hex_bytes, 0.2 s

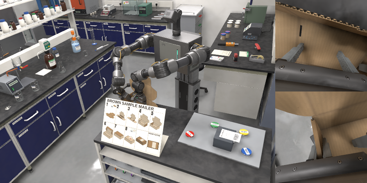R -165 1082 1579, 42 81 41, 66 3 -75, 10. L -79 1090 1463, -1 100 -1, -70 0 72, 99. Base. Camera 1995, -5 54 84, 100 9 0

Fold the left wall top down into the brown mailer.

8067FD80880181981FEF8800800800800800800192800800800
